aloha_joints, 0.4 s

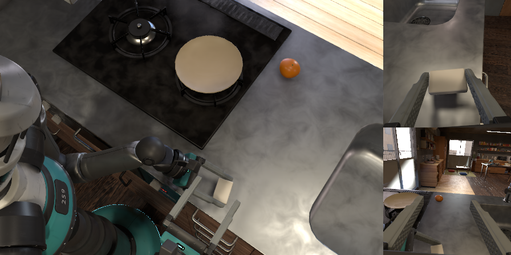R joints -5 15 0 142 -121 56 -25, 379 -35 1117, 67 74 -7, 74 -67 -3, 80. L joints -10 -8 -10 123 11 -65 156, 412 24 902, 70 -38 -60, -48 -88 0, 61. Torso joints 305. Camera 336 -231 1917, 2 40 -92, 99 -16 -5
[-0.181, -0.134, -0.171, 2.142, 0.194, -1.127, 2.715, 0.76, -0.095, 0.258, -0.005, 2.478, -2.104, 0.975, -0.434, 1.00, 0.305]

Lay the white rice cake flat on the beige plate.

[-0.164, -0.109, -0.168, 2.172, 0.208, -1.167, 2.740, 0.70, -0.094, 0.258, -0.005, 2.478, -2.105, 0.976, -0.432, 1.00, 0.304]
